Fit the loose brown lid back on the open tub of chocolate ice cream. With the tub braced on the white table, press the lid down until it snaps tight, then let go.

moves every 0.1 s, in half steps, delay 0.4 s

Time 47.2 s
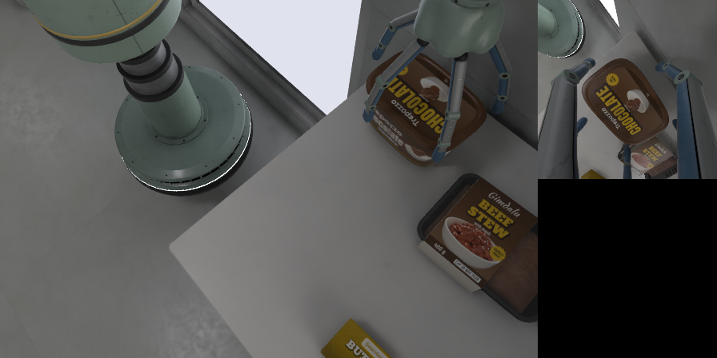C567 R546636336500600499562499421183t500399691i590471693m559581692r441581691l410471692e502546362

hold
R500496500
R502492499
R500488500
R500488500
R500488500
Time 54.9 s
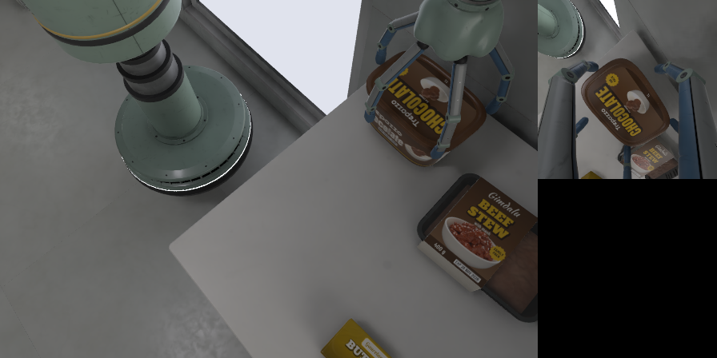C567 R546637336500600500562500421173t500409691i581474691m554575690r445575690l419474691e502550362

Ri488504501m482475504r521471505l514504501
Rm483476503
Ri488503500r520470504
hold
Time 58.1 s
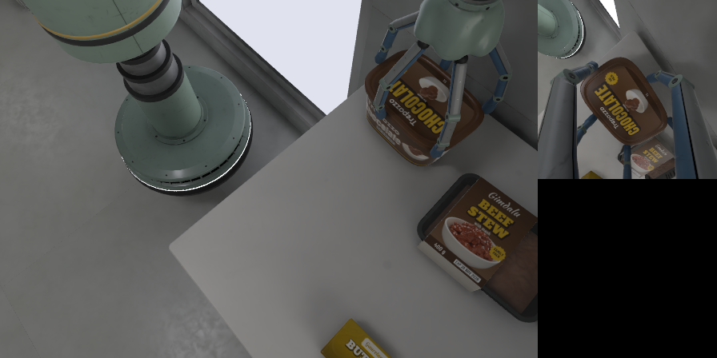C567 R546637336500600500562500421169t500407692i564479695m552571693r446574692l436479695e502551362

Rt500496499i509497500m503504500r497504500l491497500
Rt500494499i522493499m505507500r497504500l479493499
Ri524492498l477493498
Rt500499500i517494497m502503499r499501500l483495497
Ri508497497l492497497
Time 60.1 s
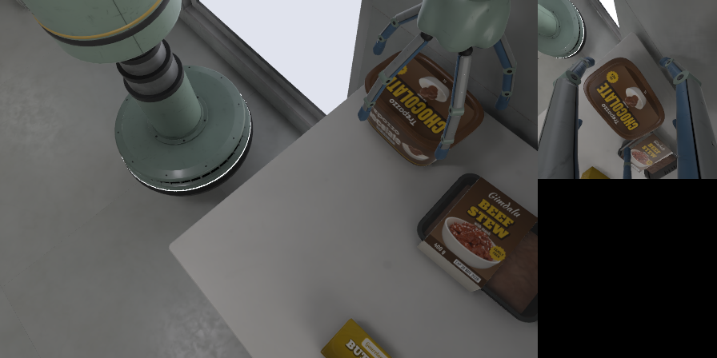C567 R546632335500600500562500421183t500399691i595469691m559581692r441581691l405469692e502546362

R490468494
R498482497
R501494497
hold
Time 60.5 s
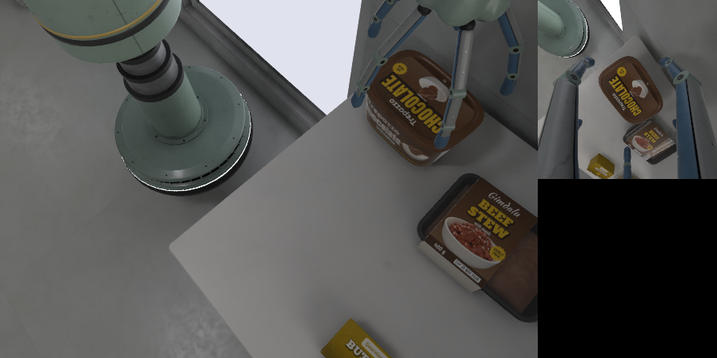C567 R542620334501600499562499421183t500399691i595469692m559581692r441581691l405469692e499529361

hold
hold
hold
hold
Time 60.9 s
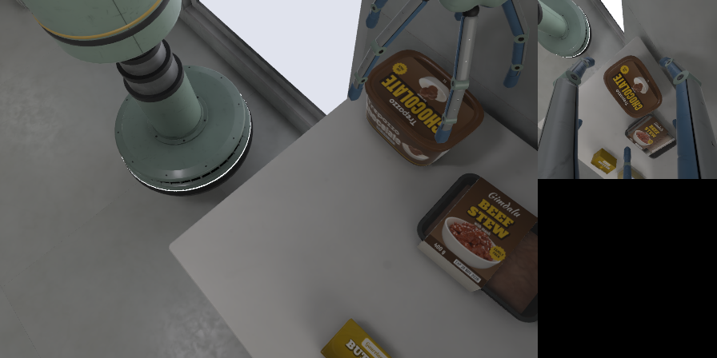C567 R541615333500600500562500421183t500399691i595469692m559581692r441581691l405469692e498527361

hold
hold
hold
hold
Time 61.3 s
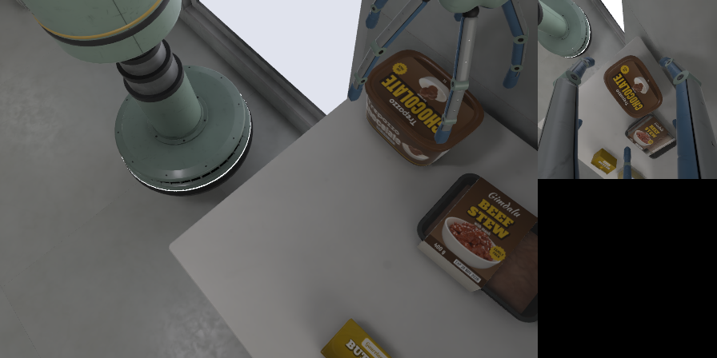C567 R541616333500600500562500421183t500399691i595469692m559581692r441581691l405469692e498527361

hold
hold
hold
hold
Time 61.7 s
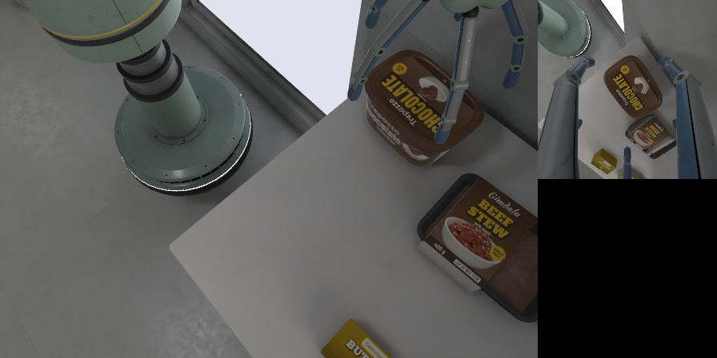C567 R541616333500600500562500421183t500399691i595469692m559581692r441581691l405469692e498527361

done
